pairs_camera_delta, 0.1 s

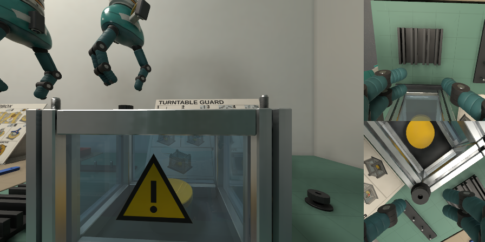R -126 -90 269, 1 100 0, -60 1 -80, 46, tips 0 -32 145, 12 31 146, -12 31 146. L -297 -62 222, 0 100 0, 8 0 100, 43, tips 0 31 145, 12 -30 146, -12 -30 146. Base. Head -17 0. Camera 175, 0 -100 0

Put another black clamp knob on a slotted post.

R: position x=+0 y=+0 z=+0 grip=-1 thumb thumb_x=+0 thumb_y=+0 thumb_z=+0 index index_x=+0 index_y=+1 index_z=+0 middle middle_x=+0 middle_y=+0 middle_z=+0 | L: position x=+1 y=+0 z=-3 rotation rx=+0.0 ry=-1.7 rz=+0.0 grip=+1 thumb thumb_x=+0 thumb_y=+1 thumb_z=+0 index index_x=+0 index_y=+1 index_z=+0 middle middle_x=+0 middle_y=+1 middle_z=+0 | base forward=-3 left=+12 turn_left=-1.4 | head pan=+0.2 tilt=+0.0
